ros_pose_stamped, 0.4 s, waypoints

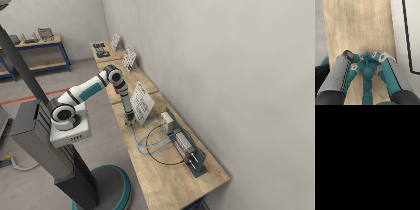R 470 217 15, 4 44 -90, 50 -79 -36, 18, tips 0 -19 144, 17 -6 147, 7 8 142, 12 -17 93, -10 -4 143. Base. Camera 292 -776 1090, 33 68 -65, 90 -43 1
pose: {position: {x: 0.4703, y: 0.2166, z: 0.0148}, orientation: {x: -0.942, y: -0.250, z: -0.080, w: 0.211}}
gripper: {position: 0.0179}
thumb: {thumb_x: 0.0000, thumb_y: -0.0190, thumb_z: 0.1444}
index: {index_x: 0.0172, index_y: -0.0060, index_z: 0.1467}
middle: {middle_x: 0.0070, middle_y: 0.0084, middle_z: 0.1423}
ring: {ring_x: 0.0124, ring_y: -0.0169, ring_z: 0.0929}
little: {little_x: -0.0104, little_y: -0.0043, little_z: 0.1427}
base: {forward: 0.0000, left: 0.0000, turn_left: 0.000}

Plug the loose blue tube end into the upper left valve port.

pose: {position: {x: 0.4831, y: 0.1972, z: 0.0603}, orientation: {x: -0.953, y: -0.174, z: -0.129, w: 0.213}}
gripper: {position: 0.0022}
thumb: {thumb_x: 0.0000, thumb_y: -0.0180, thumb_z: 0.1450}
index: {index_x: 0.0170, index_y: -0.0060, index_z: 0.1467}
middle: {middle_x: -0.0025, middle_y: -0.0001, middle_z: 0.1346}
ring: {ring_x: 0.0121, ring_y: -0.0166, ring_z: 0.0930}
little: {little_x: 0.0010, little_y: 0.0027, little_z: 0.1342}
